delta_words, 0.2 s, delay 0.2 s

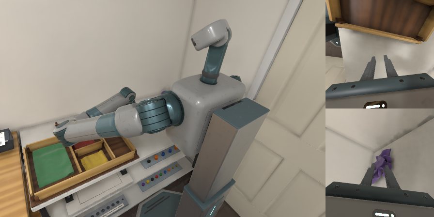R 238 790 1403, 9 45 89, 33 83 -45, 34. L -96 754 902, 13 96 23, -84 -1 55, 30. Base. Camera 855, 7 56 83, 99 -12 0

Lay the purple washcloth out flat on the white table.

R right 5 down 20 away 11 tipaway 8 tipleft 6 L right 0 tipaway 0
